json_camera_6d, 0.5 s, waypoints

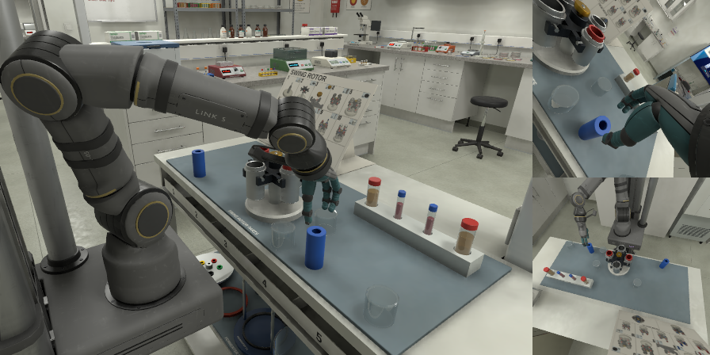R 96 62 669, 0 91 41, 65 -31 69, 50, tips 12 8 105, 17 70 105, 4 71 105. Base. Camera 462, 1 -91 -42
{"arm": {"position": [0.096, 0.062, 0.669], "rotation": [-0.757, -0.272, 0.595, 0.654, -0.310, 0.690], "gripper": 0.050, "thumb": [0.012, 0.008, 0.105], "index": [0.017, 0.070, 0.105], "middle": [0.004, 0.071, 0.105]}, "base": [0.000, 0.000, 0.000]}

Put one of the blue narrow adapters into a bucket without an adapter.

{"arm": {"position": [0.094, 0.094, 0.685], "rotation": [-0.751, -0.282, 0.597, 0.661, -0.308, 0.685], "gripper": 0.050, "thumb": [0.012, 0.008, 0.105], "index": [0.017, 0.070, 0.105], "middle": [0.004, 0.071, 0.105]}, "base": [0.000, 0.000, 0.000]}
